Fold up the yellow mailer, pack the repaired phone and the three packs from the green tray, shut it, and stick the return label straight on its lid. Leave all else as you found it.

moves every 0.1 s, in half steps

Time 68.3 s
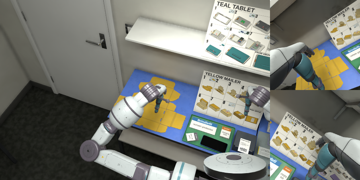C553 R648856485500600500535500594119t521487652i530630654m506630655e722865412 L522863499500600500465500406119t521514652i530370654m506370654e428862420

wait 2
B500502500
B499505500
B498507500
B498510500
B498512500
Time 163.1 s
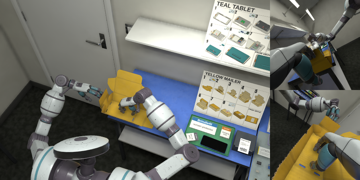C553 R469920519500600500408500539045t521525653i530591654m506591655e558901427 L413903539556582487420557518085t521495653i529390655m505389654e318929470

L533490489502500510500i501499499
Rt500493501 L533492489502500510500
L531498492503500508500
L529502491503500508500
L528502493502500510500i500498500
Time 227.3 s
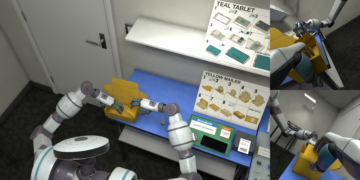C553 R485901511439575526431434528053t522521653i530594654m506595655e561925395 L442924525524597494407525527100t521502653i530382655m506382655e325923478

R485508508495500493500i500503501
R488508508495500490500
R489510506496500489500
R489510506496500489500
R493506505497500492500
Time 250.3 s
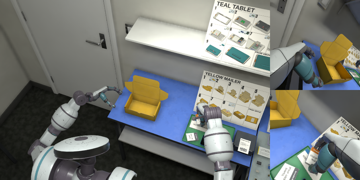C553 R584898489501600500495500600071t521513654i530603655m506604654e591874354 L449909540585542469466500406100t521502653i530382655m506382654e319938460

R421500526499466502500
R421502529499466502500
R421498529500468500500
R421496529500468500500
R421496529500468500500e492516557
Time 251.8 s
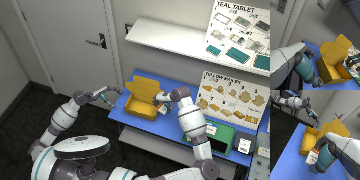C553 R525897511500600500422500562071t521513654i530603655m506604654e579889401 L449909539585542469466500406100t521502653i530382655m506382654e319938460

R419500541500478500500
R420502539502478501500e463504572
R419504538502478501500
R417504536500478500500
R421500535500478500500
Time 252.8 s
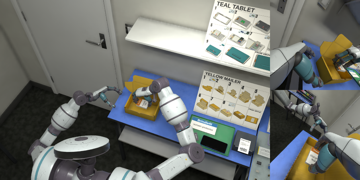C553 R495903524500600500408500540071t521513654i530603655m506604654e563893425 L449909539585542469466500406100t521502653i530382655m506382654e319939460

R494552500e501518487
R501560498
R501558498
R500544497
R498524499
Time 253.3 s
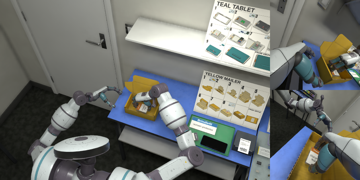C553 R494916524499600500408500540071t521513654i530603655m506604654e563899422 L449909539585542469466500406100t521502653i530382655m506382654e319938460

R500512500
R502512501
R502510501
R500510503
R499506502
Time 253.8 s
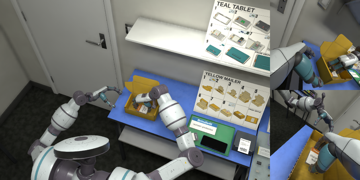C553 R494919524499600500408499540071t521513654i530603655m506604654e563900421 L449909540585542469466500406100t521502653i530382655m506382654e319938460

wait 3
Rt500506500i500496500m500498500
Rt500501500i500499500m500499500
Rt500499500i500501500m500501500
Rm500501500
Rt500499500i500501500m500502500
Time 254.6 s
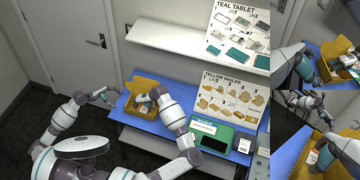C553 R494919525500600500408499540074t521511654i530605655m506605654e563900421 L449909540585542469466500406100t521502653i530382655m506382654e319938460

Ri500501500
Rt500495500i500505500m500505500
Rt500494500i500506500m500505500
Rt500495500
hold
hold
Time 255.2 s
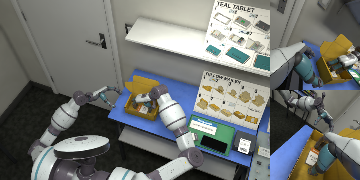C553 R494919525500600500408499540086t521505654i530611655m506611654e563900421 L449909539585542469466500406100t521502653i530382655m506382654e319938460

R502498501
R502490501
R500478500
R500470500
R500466500
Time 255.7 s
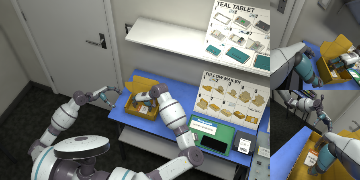C553 R494915525500600500408499540086t521505654i530611655m506611654e563899422 L449909539585542469466500406100t521502653i530382655m506382654e319938460

R501462498
R502454494
R505446491
R508442491
R507456495
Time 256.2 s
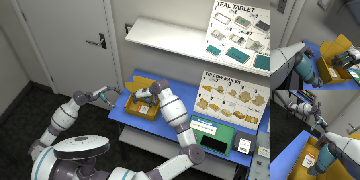C553 R495902523500600500408499540086t521505654i530611655m506611654e564894424 L449909539585542469466500406100t521502653i530382655m506382654e319938460

R504478498
hold
hold
R500500500
R505498497i500499500m500498500e507492495
R540496479498508499500t500504500i500495500m500495500
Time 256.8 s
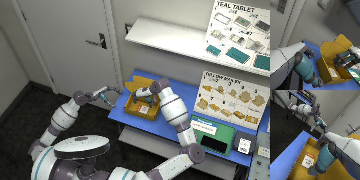C553 R496901523500600500408500540086t521505654i530611655m506611654e564892424 L449909540585542469466500406100t521502653i530382655m506382654e319938460

R578492457500518500500t500507500i500492500m500491500
R601490440500524500500t500510500i500490500m500495500
R602488435500524500500t500508500i500495500m500495500
R601488440500524500500t500503500i500497500m500497500e553484400
R601492443500524500500t500502500i500499500
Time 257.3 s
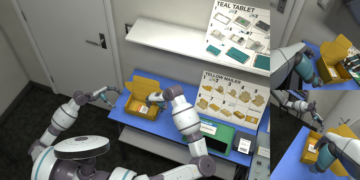C553 R518898510500600500417500556067t521514654i530601655m506602654e577890403 L449909539585542469466500406100t521502653i530382655m506382654e319938460

R590498446500528500500i500497500m500499500
R573506447497530500500t500499500i500499500m500499500
R562508451497532500500t500500499
R559508451500534500500t500501500
R559510451500534500500
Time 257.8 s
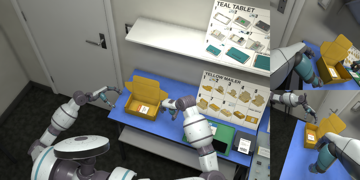C553 R537899497500600500435500576065t521515653i530600655m506600654e586887379 L449909540585542469466500406100t521502653i530382655m506382654e319938460

R561512452500534500500t500501500e521470407
R561512455500532500500
R560512457500532500500
R561512455500532500500
R561514455500534500500
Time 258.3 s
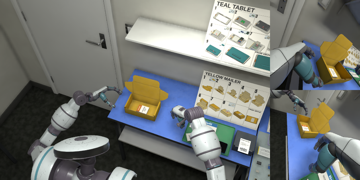C553 R552902485500600500459500591064t522516653i530600655m506600654e590879357 L449909540585542469466500406100t521502653i530382655m506382654e319938460

R559514454500534500500
R555514453500532500500
R548520460500524500500
R541528469498518499500
R537532476498514499500
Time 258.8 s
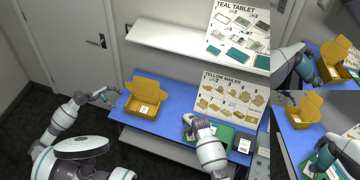C553 R565907475500600500482500598064t522516653i530600655m506600654e590869339 L449909539585542469466500406100t521502653i530382655m506382654e319938460

R537530476500512500500
R537528476500512500500
R535526478501512498500
R523518486
hold
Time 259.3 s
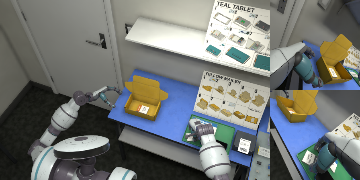C553 R574913470500600500492500600064t522516653i530600655m506600654e589862331 L449909539585542469466500406100t521502653i530382655m506382654e319938460

hold
hold
R501510498
R500520497
R500524497
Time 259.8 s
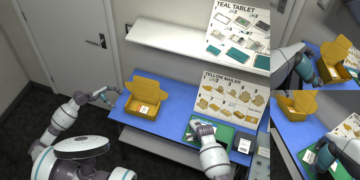C553 R574915469500600500492500600064t522516653i530600655m506600654e589862330 L449909539585542469466500406100t521502653i530382655m506382654e319938460

R501522498
R501518498
R501516498
R498512499
R498514499
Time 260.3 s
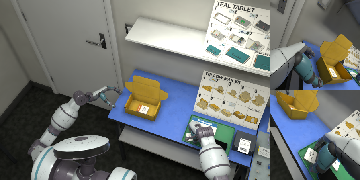C553 R574919469500600500492500600063t521517653i530600655m506600654e589862330 L449909540585542469466500406100t521502653i530382655m506382654e319938460

hold
Rt501498500
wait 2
Rt501503500i500497500m500497500
Rt500505500i500495500m500495500
Rm500495500
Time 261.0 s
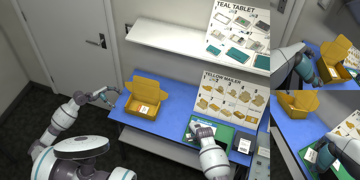C553 R574920469500600500492500600058t521519653i529598655m506597654e589862330 L449909539585542469466500406100t521502653i530382655m506382654e319938460

Ri500495500m500495500
Rt500504500i500495500m500495500
Ri500495500m500495500
Rt500499500i500495500m500499500
Ri500495500m500501500
R500500500i500494500
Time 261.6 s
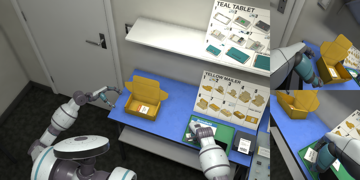C553 R574920469500600501492499600053t521519653i529592655m506593655e589862330 L449909539585542469466500406100t521502653i530382655m506382654e319938460

R502496501i500498500
R502494501t501506500i500498500m500498500
R502490501t501512499i500496499m500496499
R499488502t501514499i500493499m500495499
R497486503i500492498
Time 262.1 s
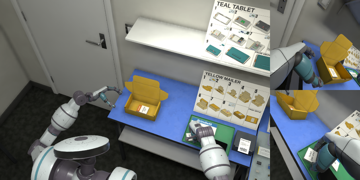C553 R574918469500600500492500600050t521521653i529591655m506592654e589862330 L449909539585542469466500406100t521502653i530382655m506382654e319938460

R495480506t501513498i500491498m500495499
R492470509
R489462512
R487458512
R487460515
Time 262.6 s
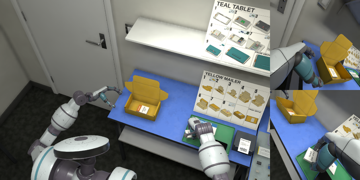C553 R572911472500600500492500600049t521522653i530590655m506591654e589864333 L449909539585542469466500406100t521502653i530382655m506382654e319938460

R488462514
R494474510
hold
hold
hold
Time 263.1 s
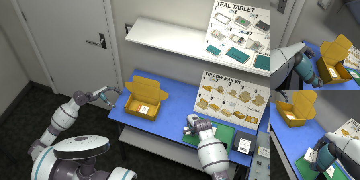C553 R570906474500600500492500600049t521522653i530590655m506591654e590866336 L449909540585542469466500406100t521502653i530382655m506382654e319938460

R473490522499506502500e503516530
R446478543499512502500
R427470559500514500500
R426470557501514498500
R426470554501514498500
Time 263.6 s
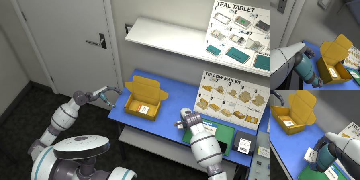C553 R558901483500600500501500600049t521521653i530590655m506591654e590875351 L449909540585542469466500406100t521502653i530382655m506382654e319938460

R427474553500514500500
R429484557498514499500
R427494561498514499500e483534607
R426500563500516500500
R423498560501516498500
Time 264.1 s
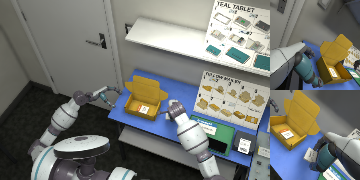C553 R540897497499600500514501599049t521521653i530590655m506591654e587885377 L449909540585542469466500406100t521502653i530382655m506382654e319938460

R423498557501516498500
R421498556501516498500
R424500556500516500500e462514600
R423498555500514500500
R426500547500512500500
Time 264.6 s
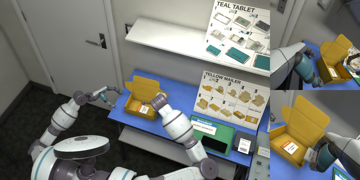C553 R521897512499600500528500596049t521522653i530590655m506591654e577890402 L449909540585542469466500406100t521502653i530382655m506382654e319938460

R430502540501510498500
R434504533501508498500
R435506531500506500500
R435506528500506500500e463502560
R438506528501508498500
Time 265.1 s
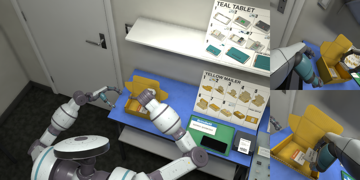C553 R504898520499600500534500594049t521522653i530590655m506591654e567892420 L449909539585542469466500406100t521502653i530382655m506382654e319938460

R452510522
R470518516
R484526510
R489530509
R492538506
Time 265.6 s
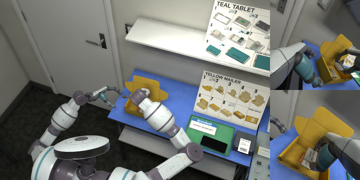C553 R496903524500600500537500593049t521522653i530590655m506591654e562895426 L449909539585542469466500406100t521502653i530382655m506382654e319939460

R495542503
R498548499
R500546500e503516484
R500536500
R502524501
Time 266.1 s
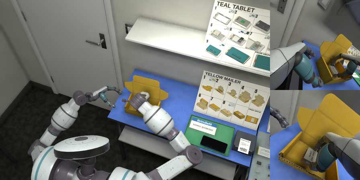C553 R495913525500600500537500593049t521522653i530590655m506591654e562899423 L449909539585542469466500406100t521502653i530382655m506382654e319938460

R500518500
R501516498
Rt500513498
hold
hold
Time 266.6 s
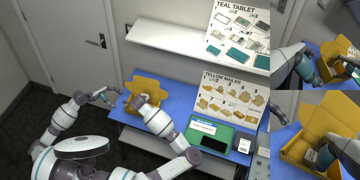C553 R496916525500600500537500593049t521522653i530590655m506591654e562901422 L449909539585542469466500406100t521502653i530382655m506382654e319939460

hold
R499500502t500509499i500494499m500497499
R497500500t500503500i500498500m500499500
R498498499t500499500i500501500m500501500
R498494499
R500488500t500499500i500501500m500501500
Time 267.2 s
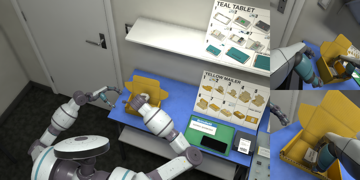C553 R495916525500600500537500593052t521520653i530592655m506592655e562901422 L449909540585542469466500406100t521502653i530382655m506382654e319939460

R498480499i500501500m500501500
R500476500t500497500i500503500m500504500
R501474498t500496500i500504500
R503466497t500498500i500504500m500504500
R502454494t501501500
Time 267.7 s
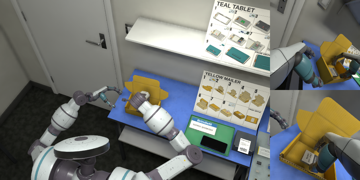C553 R496909524500600500537499593059t521517653i530596655m506597655e562899424 L449909540585542469466500406100t521502653i530382655m506382654e319939460

R502446494
R504448493e505470510
R502468494
R501486498
hold
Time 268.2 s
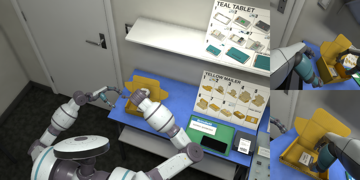C553 R496900523500600501537499593058t521518653i530597655m506597655e563894425 L449909539585542469466500406100t521502653i530382655m506382654e319938460

hold
hold
R535496478
R570490457
R594486442
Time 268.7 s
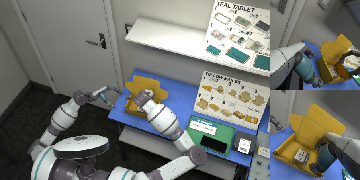C553 R505899518501600500537499593058t521518653i530597655m506597655e567893420 L449909540585542469466500406100t521502653i530382655m506382654e319938460

R591488442499500502500e558484413
R592494447
R595500456
R600504462
R603506465500502500500e538482408
